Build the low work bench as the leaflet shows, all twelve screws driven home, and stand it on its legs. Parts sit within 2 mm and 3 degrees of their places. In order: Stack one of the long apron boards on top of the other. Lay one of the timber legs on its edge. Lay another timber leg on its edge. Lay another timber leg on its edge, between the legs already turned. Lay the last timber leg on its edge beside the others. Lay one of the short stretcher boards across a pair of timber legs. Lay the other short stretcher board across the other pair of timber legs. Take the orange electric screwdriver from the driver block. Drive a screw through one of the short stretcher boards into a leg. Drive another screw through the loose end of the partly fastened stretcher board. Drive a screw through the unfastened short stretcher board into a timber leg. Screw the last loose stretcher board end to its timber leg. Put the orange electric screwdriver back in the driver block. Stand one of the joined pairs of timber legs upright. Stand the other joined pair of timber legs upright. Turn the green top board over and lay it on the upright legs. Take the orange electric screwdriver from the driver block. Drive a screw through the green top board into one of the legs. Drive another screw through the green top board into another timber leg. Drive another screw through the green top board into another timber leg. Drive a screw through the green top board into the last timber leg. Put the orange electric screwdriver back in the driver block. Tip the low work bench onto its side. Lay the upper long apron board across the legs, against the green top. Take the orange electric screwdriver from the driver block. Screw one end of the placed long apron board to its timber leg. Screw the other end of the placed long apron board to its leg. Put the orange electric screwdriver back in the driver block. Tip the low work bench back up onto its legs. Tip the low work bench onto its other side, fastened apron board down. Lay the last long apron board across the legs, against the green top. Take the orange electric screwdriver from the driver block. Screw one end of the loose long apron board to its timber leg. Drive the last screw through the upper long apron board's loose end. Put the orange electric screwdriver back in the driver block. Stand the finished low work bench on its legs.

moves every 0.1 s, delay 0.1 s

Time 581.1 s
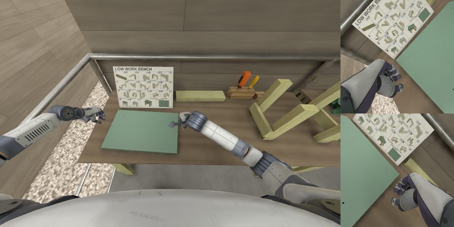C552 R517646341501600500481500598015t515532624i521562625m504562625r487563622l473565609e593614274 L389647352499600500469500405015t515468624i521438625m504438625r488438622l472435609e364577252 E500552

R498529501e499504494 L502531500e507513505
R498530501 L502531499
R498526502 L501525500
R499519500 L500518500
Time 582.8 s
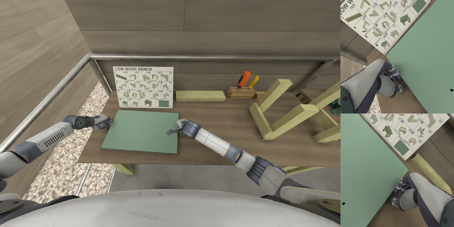C552 R514663341501600500482500598015t515532624i521562625m504562625r487563622l473565609e589618270 L393664351499600500469500405015t515468624i520438625m504438625r488438622l472435609e368585254 E500552

R518500484500499501500 L524499480
R523501480500498501500i501501500 L529499475500500499500
R526501478 L532498473500499500500i502499500
R528501476500498500500e531487480 L534498472
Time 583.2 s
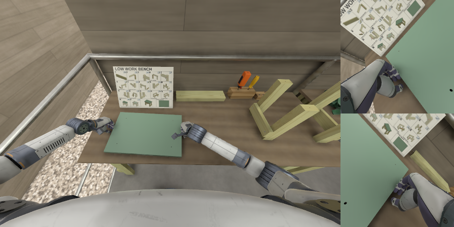C552 R522664335501600501481500598014t515532624i520561625m504562625r487563622l473565609e597616265 L400664344498600500470500405014t515468624i520439625m504438625r488438622l472435609e367584249 E500552

R528502476i501502501e531485480 L535499471500500499500i502498501
R528503476500498500500 L536501471500500499500
R529504474 L536501470500499499500
R528503473499498501500i502502501 L536501470i502497501
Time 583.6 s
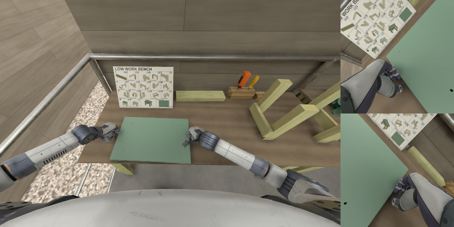C552 R534664326501600501480499598015t515532624i521561625m504562625r487563622l473565609e609611256 L412664333498600500471500404014t515468624i521440625m504438625r488438622l472435609e366584244 E500552

R528501473499498501500 L535501470i502496501
R528500474 L535501470499500499500
R528499475499498500500 L535501469
R528500475499498500500 L535500469499499499500i502495501
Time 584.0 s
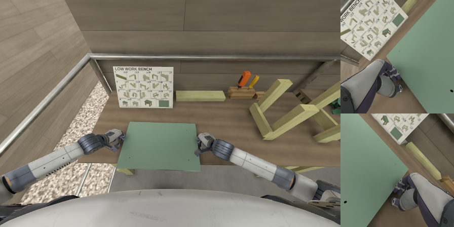C552 R546664316501600501478499598015t515532624i521561626m504562625r487563622l473565609e621601247 L424664322498600501473500404014t515468624i521440625m504438625r488438622l472435609e367587238 E500552

R527501476i501502500 L534500470
R525500477500498501500 L533500472
R522499479i501503500 L531500473500500499500
R518499482 L528500477
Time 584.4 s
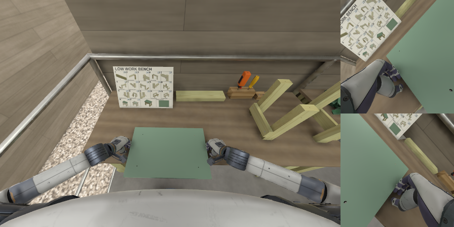C552 R557664308501600501477499597014t515532624i521561625m504562625r487563622l473565609e630589239 L434664312498600500475500403015t515468624i521438625m504438625r488438622l472435609e370593232 E500552

R515500485499498500500 L524501480
R509499489i501503501 L519501486e506508497
R505499492 L514501490e504506499
R500499496 L509501495499501499500
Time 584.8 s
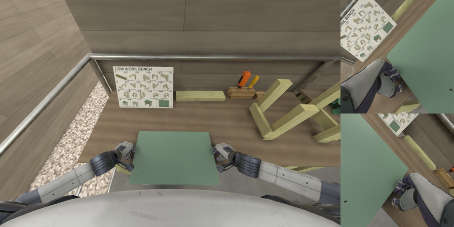C552 R565664302502600501476500597015t515532624i521561625m504562625r487563622l473565609e635579236 L443664304498600501476500403015t515468624i521438625m504438625r488438622l472435609e373597228 E500552

Ri501503501
hold
hold
Li501496501
Re497507492
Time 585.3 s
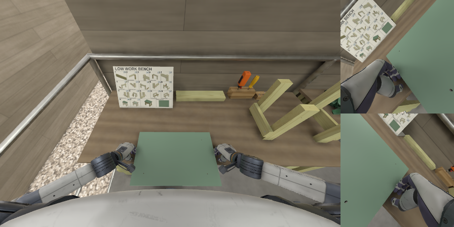C552 R567664301502600500475500597015t515532624i521562625m504562625r487563622l473565609e635578236 L444664302498600500476500403015t515468624i521438625m504438625r488438622l472435609e374598228 E500552

Re495512484
Re493516479
Re492516479
Re490518477
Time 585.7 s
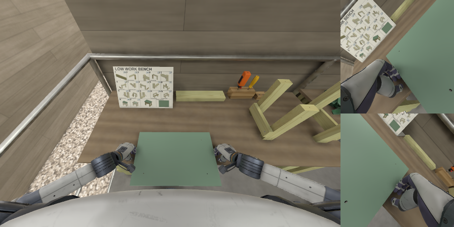C552 R566664301502600500475500597015t515532624i521562625m504562625r487563622l473565609e634582231 L444664302498600500476500403015t515468624i521438625m504438625r488438622l472435609e374598228 E500552

Re488520475
Re485522474 Li502496501
Re483522474
Re479524473
